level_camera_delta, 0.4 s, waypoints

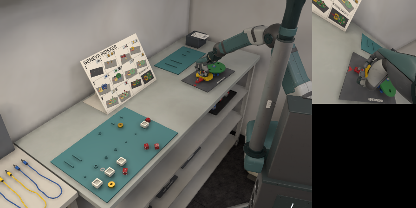R 251 881 1446, 0 100 0, -50 0 87, 6, tips 18 32 107, 18 61 108, 7 45 64. Base. Camera 960, 0 60 80, 100 1 0

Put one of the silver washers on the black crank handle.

R538497577500511500494t500503498i500495498m500500500 B500500500
